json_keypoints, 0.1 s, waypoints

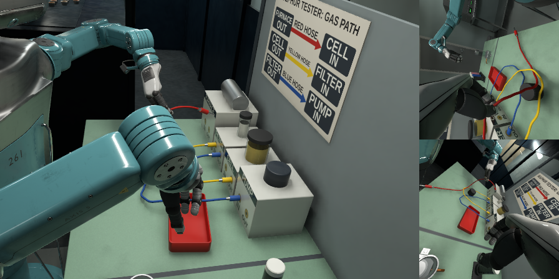R 568 -235 252, 15 -2 -99, 16 99 0, 30, tips 15 24 124, 21 69 125, 4 69 125. L 447 258 184, 54 7 -84, -15 99 -1, 0, tips 16 -39 125, 22 -51 126, 5 -51 126. Base. Camera 600 -660 656, -1 86 -51, 99 8 11
{"right": {"points": [549.5, -232.5, 370.1, 564.1, -260.2, 251.5, 571.9, -210.6, 251.6], "thumb": [15.4, 24.0, 124.1], "index": [21.3, 69.2, 125.2], "middle": [4.2, 69.0, 124.9]}, "left": {"points": [382.6, 248.9, 284.6, 446.0, 267.7, 184.0, 449.0, 247.9, 184.1], "thumb": [15.6, -39.3, 125.3], "index": [22.1, -51.1, 125.8], "middle": [4.5, -51.3, 125.6]}, "base": [0.0, 0.0, 0.000]}

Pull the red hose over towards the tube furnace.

{"right": {"points": [549.6, -232.6, 370.4, 563.9, -260.6, 251.9, 571.7, -210.6, 251.8], "thumb": [15.4, 23.6, 124.5], "index": [21.1, 69.8, 125.3], "middle": [4.1, 69.7, 125.1]}, "left": {"points": [382.7, 249.5, 284.8, 446.2, 267.9, 184.2, 449.0, 248.1, 184.3], "thumb": [16.4, -52.7, 120.9], "index": [20.6, -41.8, 122.1], "middle": [4.8, -46.8, 123.0]}, "base": [0.1, 0.1, 0.000]}
